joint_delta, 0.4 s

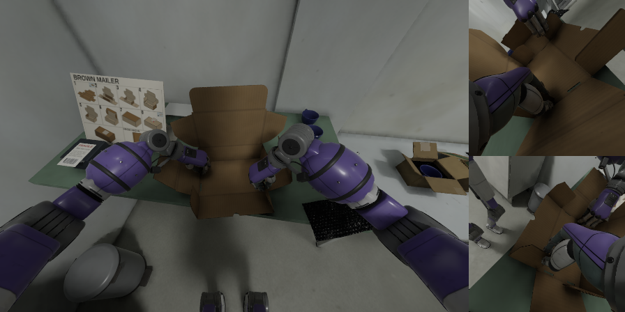R joints 51 34 -43 110 58 -91 -39, 395 -106 884, 4 -30 -95, 1 96 -30, 0, tips 15 42 123, 22 53 124, 3 56 124, -13 51 121. L joints 53 37 -43 85 78 -65 -66, 490 136 839, 15 0 -99, -6 100 -1, 0, tips 16 -42 122, 20 -53 125, 4 -53 124, -12 -52 120. Torso joints 483. Base. Head 0 51. Camera 134 0 1369, 63 0 -77, 0 -100 0

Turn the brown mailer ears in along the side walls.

R539464516371586464468500t506532482i497481490m502488494r500500500 L501497499493501498498500t508470484i499525487m500506498r500502499
